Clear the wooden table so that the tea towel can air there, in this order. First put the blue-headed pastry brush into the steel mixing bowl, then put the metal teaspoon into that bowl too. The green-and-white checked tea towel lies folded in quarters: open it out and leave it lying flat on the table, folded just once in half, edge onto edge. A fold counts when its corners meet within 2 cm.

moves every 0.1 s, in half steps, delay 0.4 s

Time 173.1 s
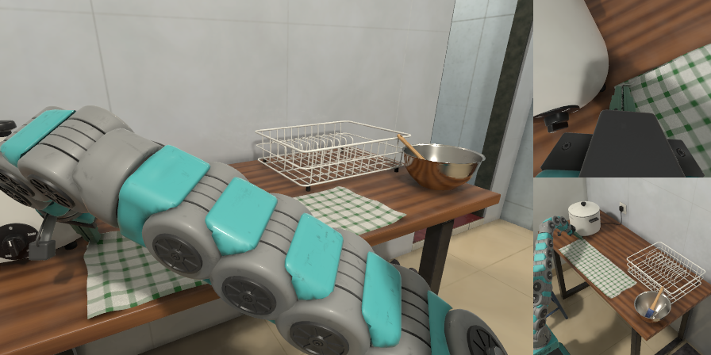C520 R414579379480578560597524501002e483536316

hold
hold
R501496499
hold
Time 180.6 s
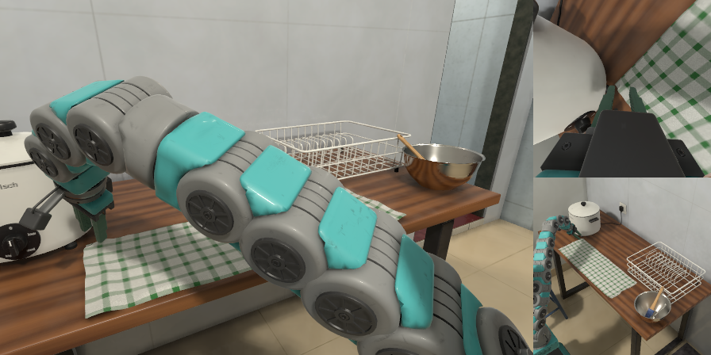C520 R416574377470583548586545477027e493527319

R497496497511468483500
R500496497511468483500
R499498496511470483500
R499498496511470483500
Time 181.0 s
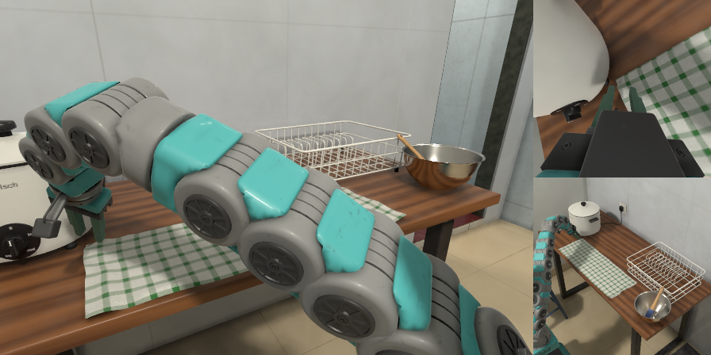C520 R415575375469583547595532506027e492527318

R499498496511468483500
R499496496513468484500
R499498496513468484500
R499500496511468483500
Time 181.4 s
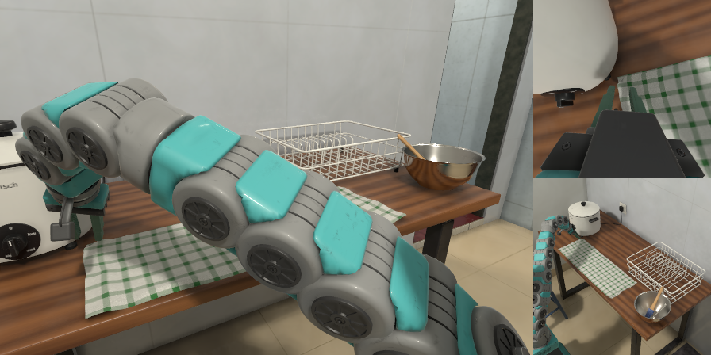C520 R414575375469583547594517530027e491528318

R499502496510472482500
R499514496504480484500
R500526494500488489500
R501526496499494493500
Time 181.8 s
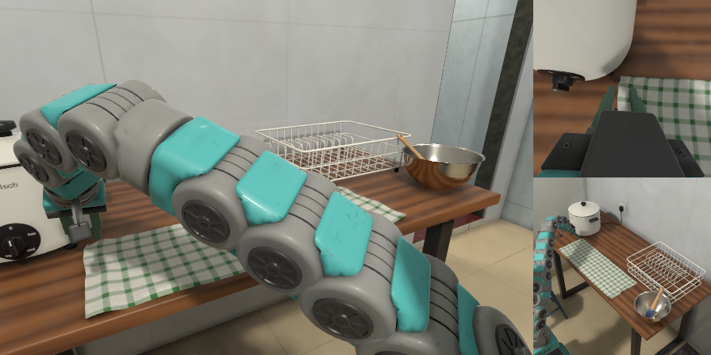C520 R414575374469583547585502553027e492528318

R501520499
R501516499
R501514499500500500500
hold
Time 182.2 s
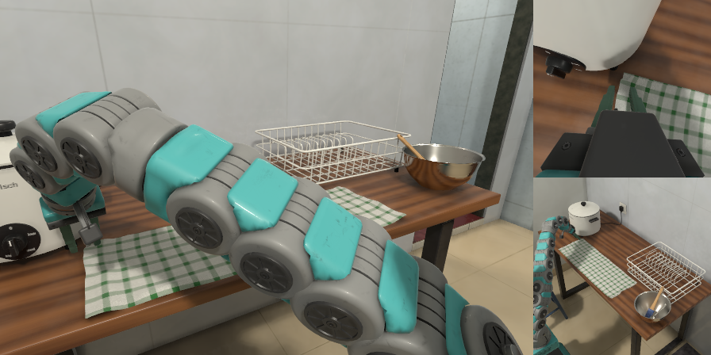C520 R413580373472585545580495560027e489531319

hold
hold
R503504500
hold
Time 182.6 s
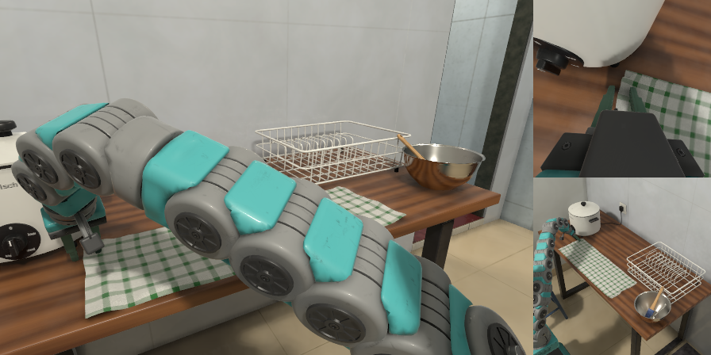C520 R413583373471585545580495560027e489531318

R503506500
hold
hold
hold
hold
hold
R503506500499502499473
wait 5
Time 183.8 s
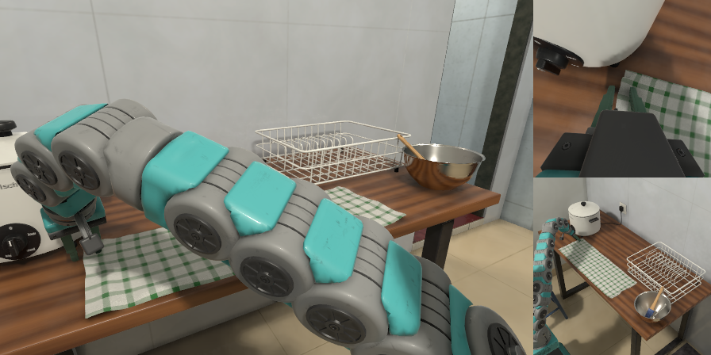C520 R413583373472585546580494560027e489532318

hold
hold
R506512500
R508508503
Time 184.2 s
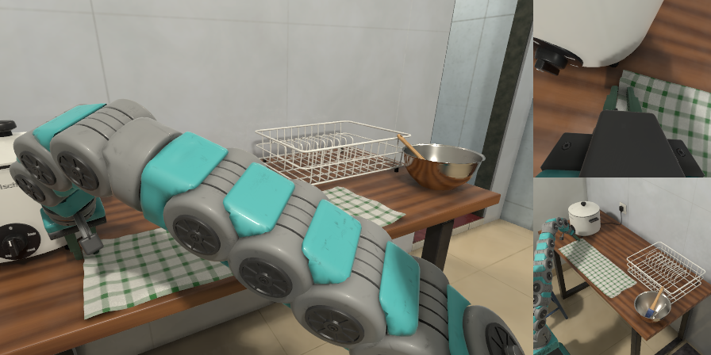C520 R413583373472584546580494560009e489532318

R511508506
R513508507
R511508506
R507508504499500499500
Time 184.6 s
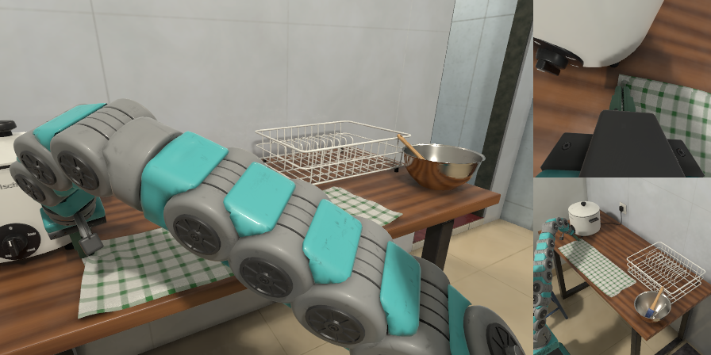C520 R413583373472584546580494560002e489531318

hold
hold
hold
hold
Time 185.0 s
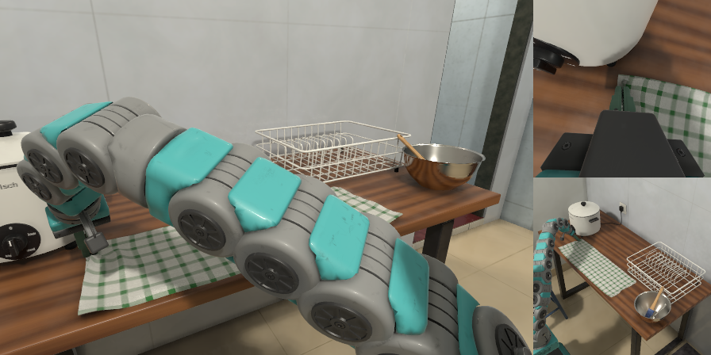C520 R415583374472585545580495560002e491530318

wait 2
R503508503
R506500503
R507486504500500500500
R508470503
R508458500
R507464499501500501500
hold
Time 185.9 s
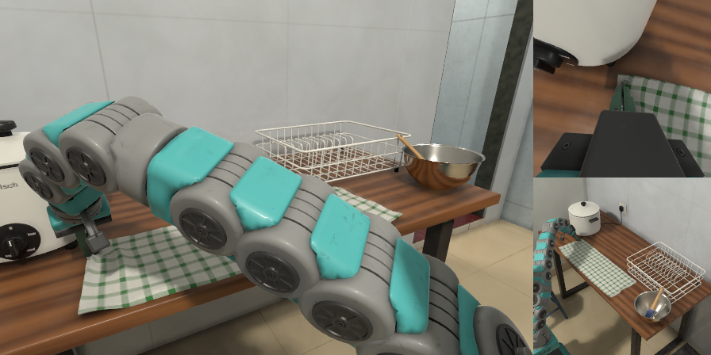C520 R415582374472585545580495560002e491530319

R503494500
hold
hold
hold
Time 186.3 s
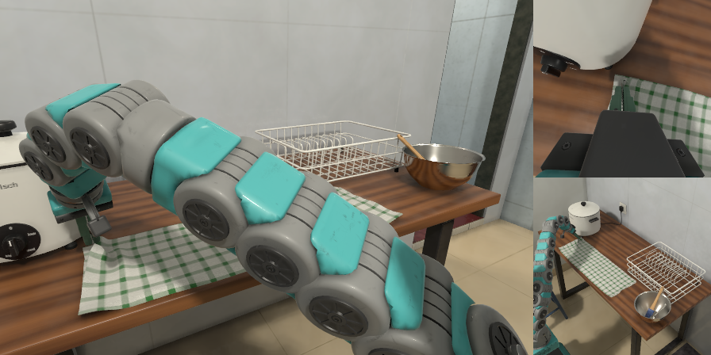C520 R416576375471584545580495560002e492528319

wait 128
R501498499
R500504497
R496512496
R494514494
R494514494
hold
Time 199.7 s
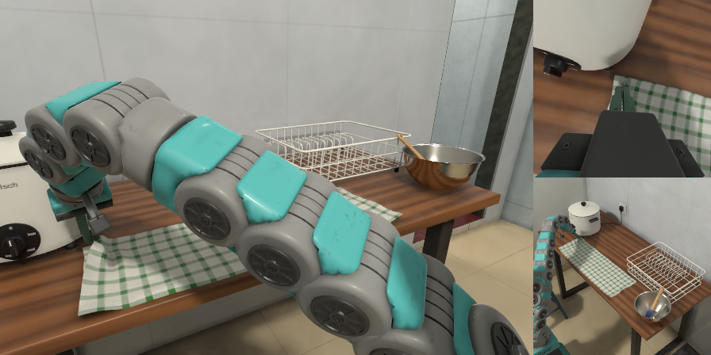C520 R416576374471584546580495560002e492528319

hold
R503498500
hold
R503500500500500500516
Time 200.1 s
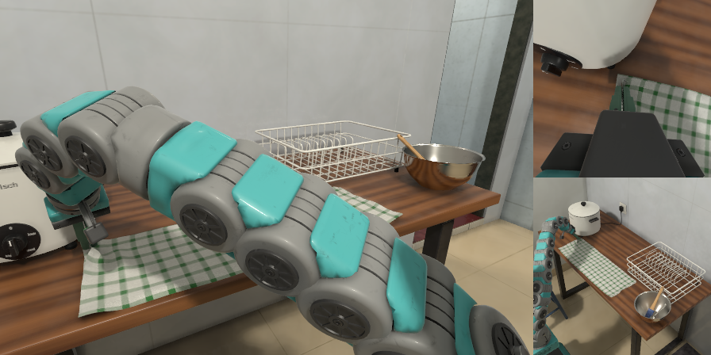C520 R415579374471584546580495560002e491529318

R503498500
hold
hold
hold
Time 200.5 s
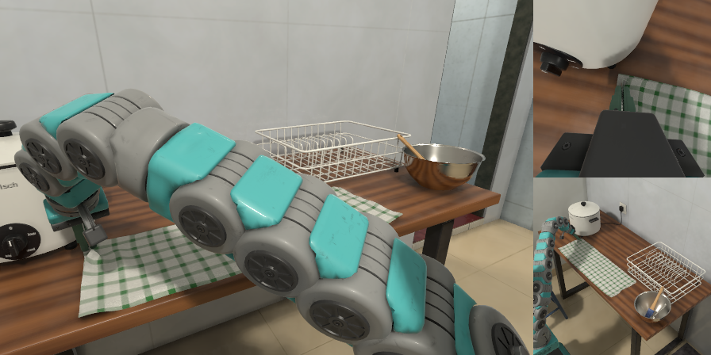C520 R415580374471584546580495560002e491529318

hold
hold
hold
R503494497
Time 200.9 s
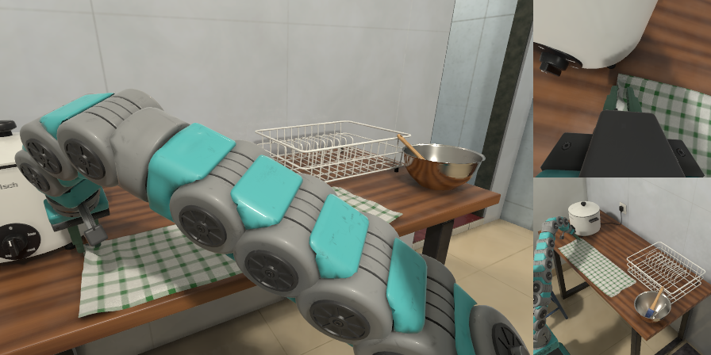C520 R415580374471584546580495560018e491529318

R507478493
R514460486499502501500
R528442477499504504500
R545432472499506504500
R565432469493510501500
R579440469489514500500
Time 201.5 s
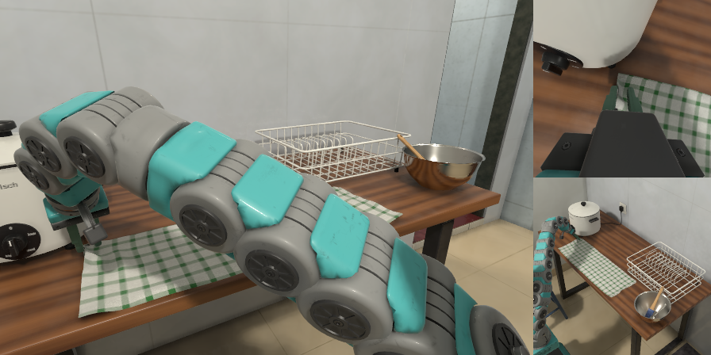C520 R416575372471584545580495560018e492528317

R584446471487516499500
R579448472489516497500
R565454478492514497500
R548468483493510499500
